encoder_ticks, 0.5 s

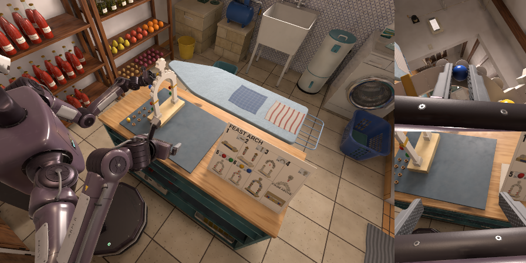R joints 60 105 -21 138 -61 25 -67, 412 -253 372, 58 41 -71, 57 -82 0, 110. L joints 21 6 18 80 -50 12 -104, 693 203 256, 78 -52 35, -48 -14 87, 21. Torso joints 780. Base. Camera 254 -610 968, 39 44 -81, 80 -60 6
2725,3239,1804,3616,1353,2336,1283,110,2292,2114,2248,2954,1480,2187,867,21,780,0,0,2048

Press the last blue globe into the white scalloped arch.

2724,3238,1805,3615,1352,2335,1283,110,2295,2120,2239,2963,1482,2163,868,36,780,0,0,2048
